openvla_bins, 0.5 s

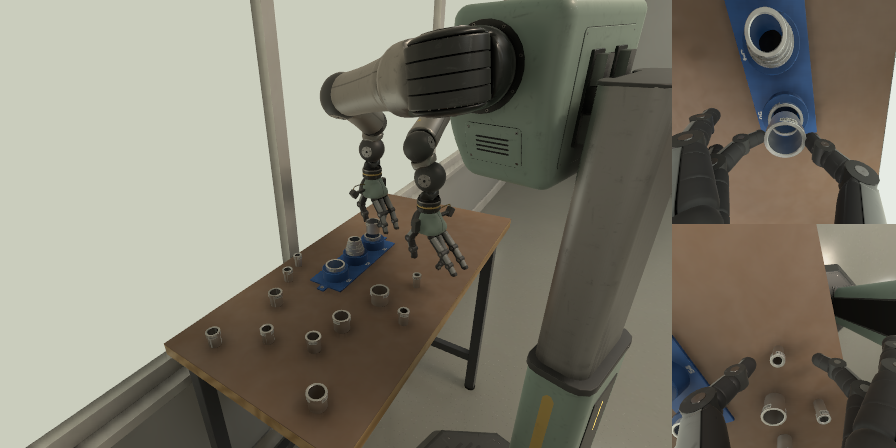R 245 94 1052, 6 90 43, 63 30 -72, 64, tips 0 -42 145, 23 102 129, 0 40 146, -23 102 129. L 120 -12 1251, 6 90 43, -63 -30 71, 42, tips 0 32 145, 23 -78 145, 0 -28 146, -23 -79 145. Base. Camera 645, -5 -90 -44

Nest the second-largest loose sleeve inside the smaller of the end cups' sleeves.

127 128 127 128 128 128 130 128 128 128 128 128 128 128 128 128 128 128 128 127 129 127 128 128 128 55 128 128 128 128 128 128 128 128 128 128 128 128 128 128 128
